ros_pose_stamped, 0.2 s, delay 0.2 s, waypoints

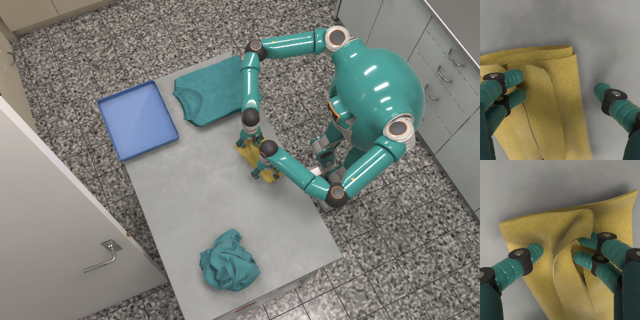R 507 -89 19, 0 -1 -100, -100 0 0, 32, tips 0 -26 144, 12 25 146, -12 21 145. L 502 66 25, -1 0 -100, 100 0 -1, 71, tips 0 44 146, 12 -45 147, -12 -44 147. Base. Camera 888 680 1794, -16 -37 -92, -91 41 -1
right_pose: {position: {x: 0.5073, y: -0.0892, z: 0.0195}, orientation: {x: 0.708, y: -0.706, z: 0.002, w: 0.003}}
right_gripper: {position: 0.0317}
right_thumb: {thumb_x: 0.0000, thumb_y: -0.0256, thumb_z: 0.1441}
right_index: {index_x: 0.0115, index_y: 0.0252, index_z: 0.1456}
right_middle: {middle_x: -0.0115, middle_y: 0.0213, middle_z: 0.1454}
left_pose: {position: {x: 0.5025, y: 0.0659, z: 0.0254}, orientation: {x: -0.706, y: -0.708, z: 0.003, w: 0.004}}
left_gripper: {position: 0.0712}
left_thumb: {thumb_x: 0.0000, thumb_y: 0.0441, thumb_z: 0.1458}
left_index: {index_x: 0.0115, index_y: -0.0447, index_z: 0.1466}
left_middle: {middle_x: -0.0115, middle_y: -0.0438, middle_z: 0.1467}
base: {forward: 0.0000, left: 0.0000, turn_left: 0.000}

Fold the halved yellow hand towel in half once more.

right_pose: {position: {x: 0.5073, y: -0.0892, z: 0.0196}, orientation: {x: 0.708, y: -0.706, z: 0.002, w: 0.003}}
right_gripper: {position: 0.0327}
right_thumb: {thumb_x: 0.0000, thumb_y: -0.0257, thumb_z: 0.1442}
right_index: {index_x: 0.0115, index_y: 0.0255, index_z: 0.1457}
right_middle: {middle_x: -0.0115, middle_y: 0.0222, middle_z: 0.1455}
left_pose: {position: {x: 0.5039, y: 0.0653, z: 0.0428}, orientation: {x: -0.706, y: -0.708, z: 0.001, w: 0.001}}
left_gripper: {position: 0.0704}
left_thumb: {thumb_x: 0.0000, thumb_y: 0.0444, thumb_z: 0.1458}
left_index: {index_x: 0.0115, index_y: -0.0427, index_z: 0.1465}
left_middle: {middle_x: -0.0115, middle_y: -0.0446, middle_z: 0.1468}
base: {forward: 0.0008, left: 0.0000, turn_left: 0.000}
